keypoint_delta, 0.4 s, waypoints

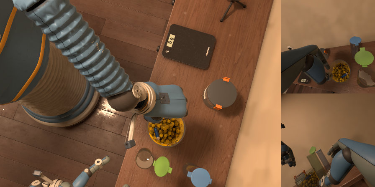R -115 1038 -156, 81 20 55, 58 -41 -70, 116, tips 27 3 198, 37 145 199, 7 146 200, -22 147 194. L 62 919 67, -11 99 -10, -98 -13 -17, 6, tips 26 -52 197, 29 -97 200, 11 -70 120, -18 -65 106. Camera 1159, -1 99 16, 100 1 0

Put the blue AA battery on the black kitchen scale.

R500500500497502503503498497t500500500i500500500m500500500r500500500 L502583452494497488502500494t500500500i500500500m500500500r500500500
